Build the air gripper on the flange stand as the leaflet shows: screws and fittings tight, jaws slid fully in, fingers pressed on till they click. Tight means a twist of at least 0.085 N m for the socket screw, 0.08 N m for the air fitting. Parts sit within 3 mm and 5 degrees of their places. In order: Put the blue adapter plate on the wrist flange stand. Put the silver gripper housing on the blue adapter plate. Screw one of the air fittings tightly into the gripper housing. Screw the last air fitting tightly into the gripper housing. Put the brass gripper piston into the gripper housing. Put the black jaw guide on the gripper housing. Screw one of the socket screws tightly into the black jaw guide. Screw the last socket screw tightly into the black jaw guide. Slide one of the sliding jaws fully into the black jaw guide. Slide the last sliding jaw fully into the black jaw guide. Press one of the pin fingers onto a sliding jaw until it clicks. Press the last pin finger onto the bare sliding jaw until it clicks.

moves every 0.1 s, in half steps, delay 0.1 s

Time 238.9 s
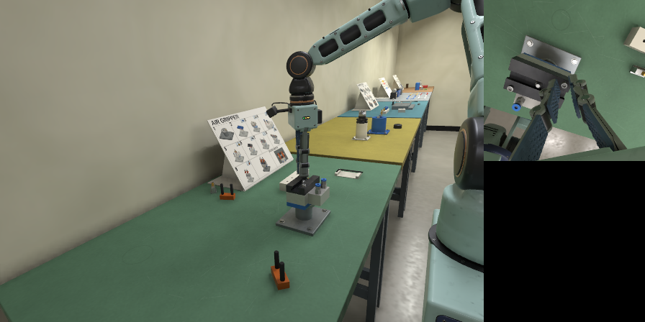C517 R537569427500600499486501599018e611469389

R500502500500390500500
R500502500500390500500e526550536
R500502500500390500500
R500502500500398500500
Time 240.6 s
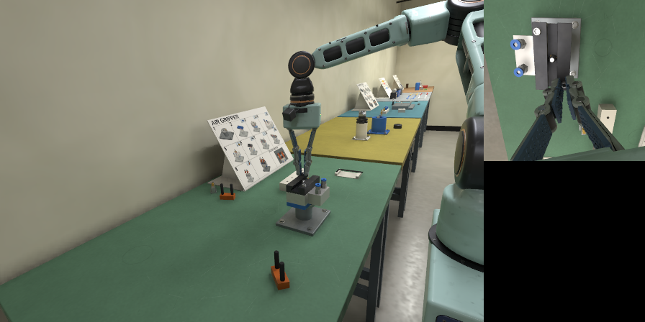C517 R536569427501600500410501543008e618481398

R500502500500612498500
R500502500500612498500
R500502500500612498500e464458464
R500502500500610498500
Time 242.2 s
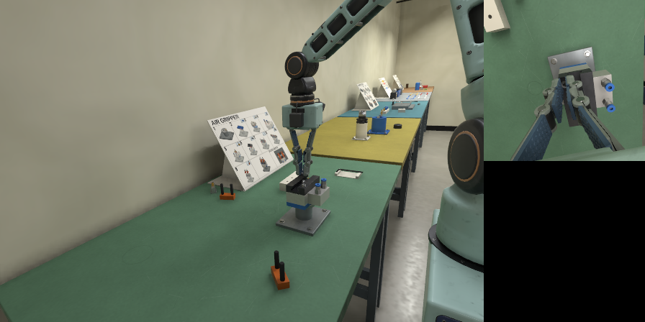C517 R537569425499600500578501437008e589454371

R498504502500610500500e481496492
R496504499500612498500
R498504500500610498500
R498504500500604500500
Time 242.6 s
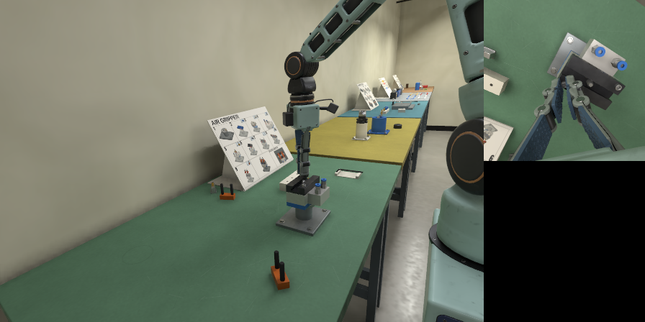C517 R536569425500600500504500400008e584453368

R500504500500566500500e496500497
hold
R500504500500504500500
hold
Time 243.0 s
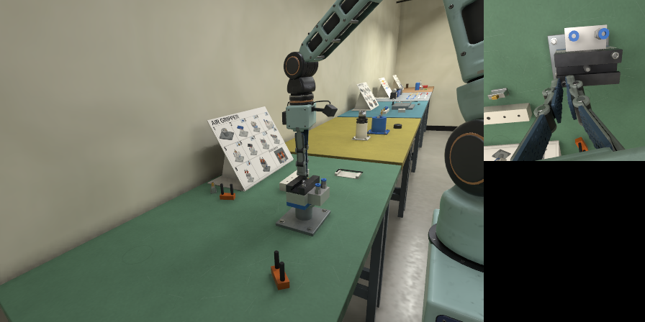C517 R535569425500600501456501410009e583453367

hold
R500504500500498500514
R500504500500498500509
hold
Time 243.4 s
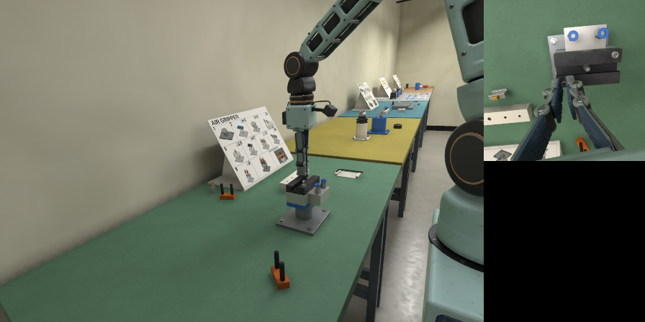C517 R535569425500600501455501411009e583453367

hold
hold
hold
R501484504500494500500
R506468513500486500500
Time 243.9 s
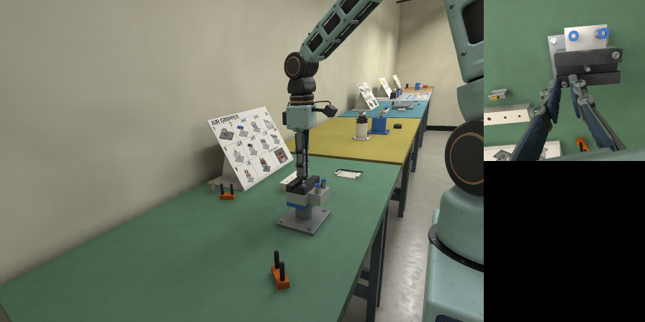C517 R536569426500600501455501411017e583453367

R516470542500462500500
R525488572500434500518
R533512600500412500500e529538579
R539532612500398500500e538554597
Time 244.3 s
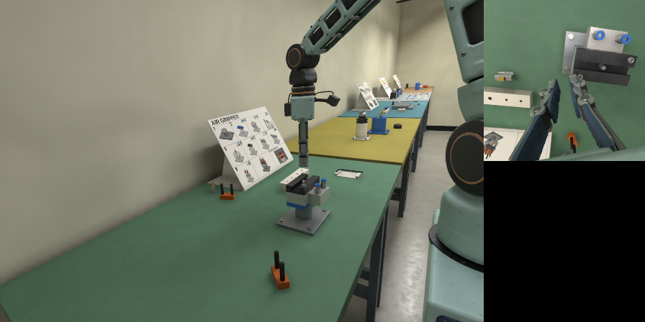C517 R539564434499600501483501401019e585454371

R541548612500392500500e537564601
R538558609502392500500e536574597
R533568600502406500500e532580588
R526570585502426500500e522576574
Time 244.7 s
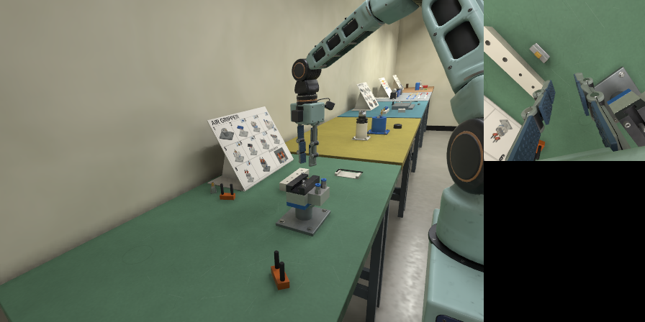C517 R549573458499600499559500419036e593469393

R514564552504454501500e511554547
R504552521504478501500e503530525
R499528504e500510510
hold
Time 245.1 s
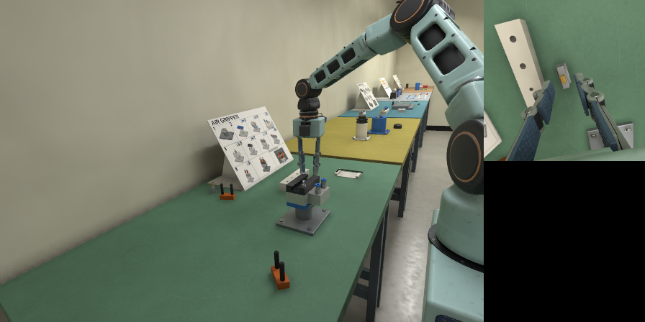C517 R553587470499600499585501447036e596482404

hold
hold
R500500500
R500502500
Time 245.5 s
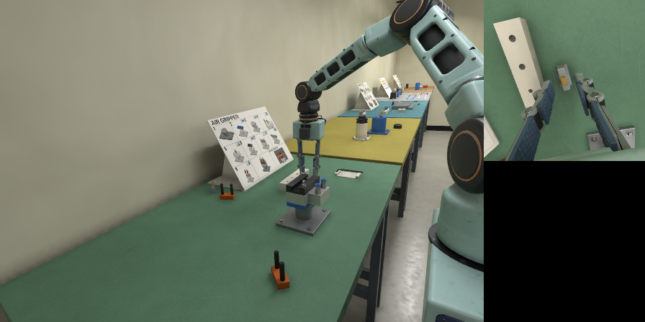C517 R553588470499600500585501447036e596481405

R498514500
R498524498500498500500
R496530497
R496526497
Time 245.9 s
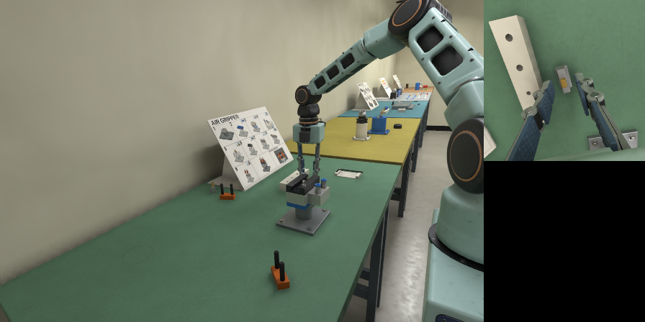C517 R553592470499600500585501448036e596482405

R498516498
hold
R500500500
R500500500500500500464
hold
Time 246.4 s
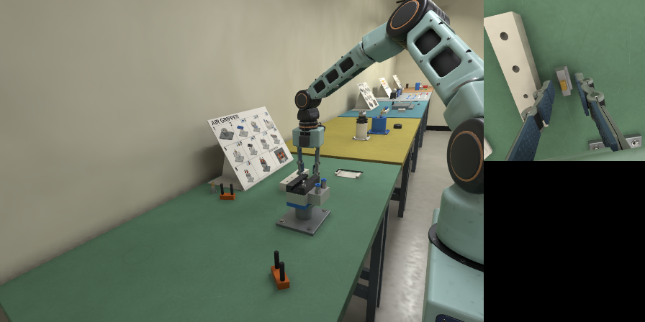C517 R552594470499600500585501448036e596484406

hold
hold
hold
hold
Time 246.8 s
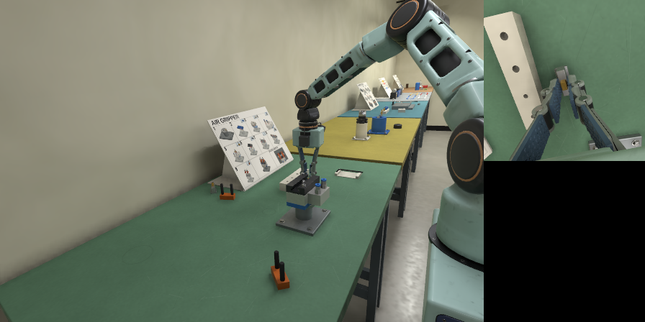C517 R552594470499600500585501448013e596484406

hold
hold
R500478500
R502458500
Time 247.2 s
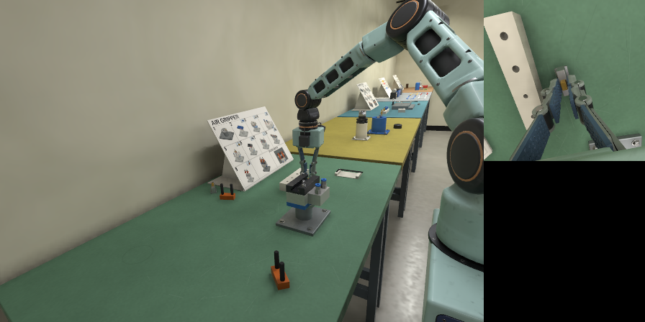C517 R552594470499600500585501448013e596484406

R500450500
R498456500e502488488
R498472500e503496494
hold
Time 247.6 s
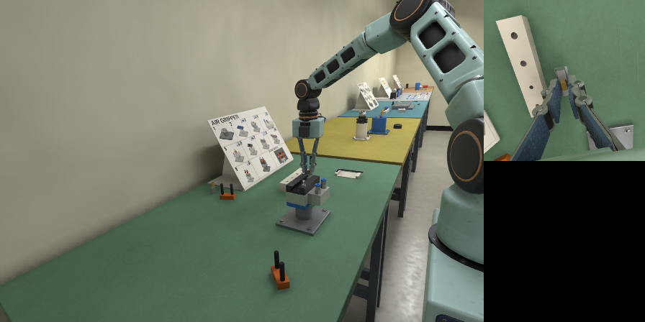C517 R552585470499600500585501448013e596480403

hold
hold
R500482490
R497464475500502500500
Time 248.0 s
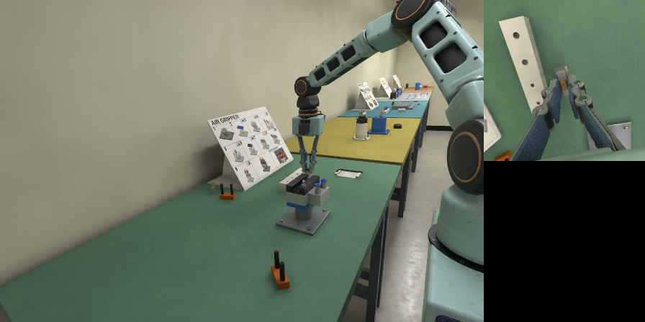C517 R552584470499600500585501448013e596480403

R492450449500504500500
R488446428500506500500
R489444412500506498500
R491446402498506500500e503438423
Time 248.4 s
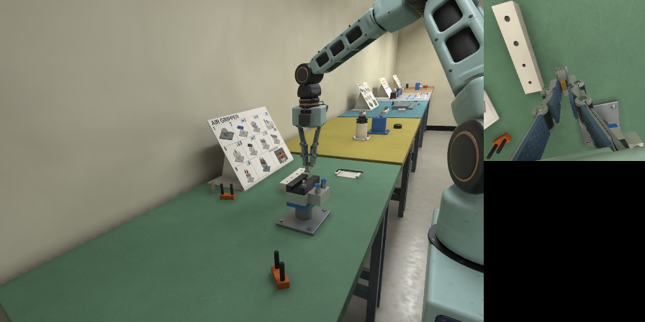C517 R551575460499600501584502445013e596470394

R491454398496506499500e501444421
R491462400496506499500e493450419
R489476418498506500500
R492490437
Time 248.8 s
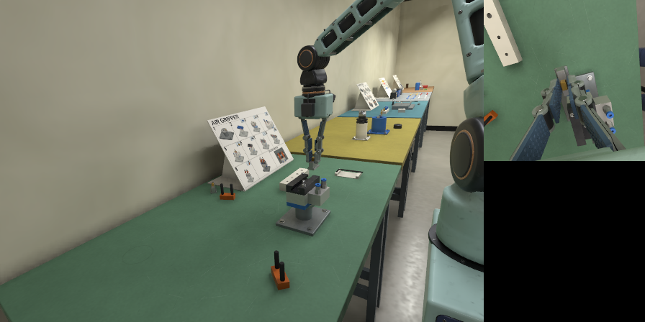C517 R548564436499600501581501441013e596457375

R495510464
R497522485
R499518496
hold
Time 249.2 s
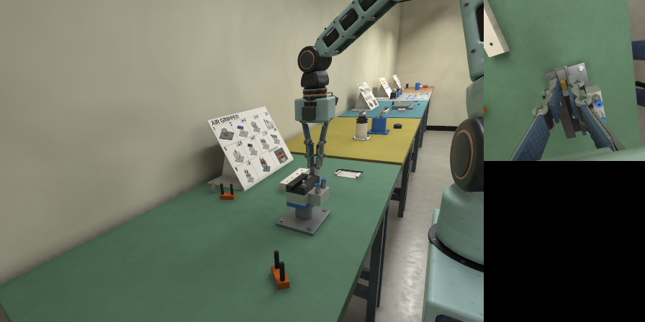C517 R547566429500600500580500440013e594454369

hold
hold
hold
R496502497500502500500
R494504497
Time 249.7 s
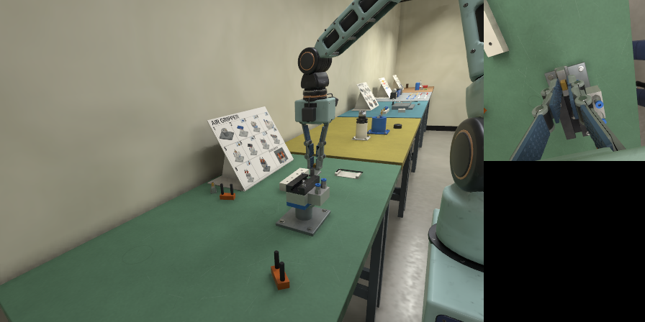C517 R547567429499600500580501440013e594454369

R494502497
R496500497
R497498495
R497498495
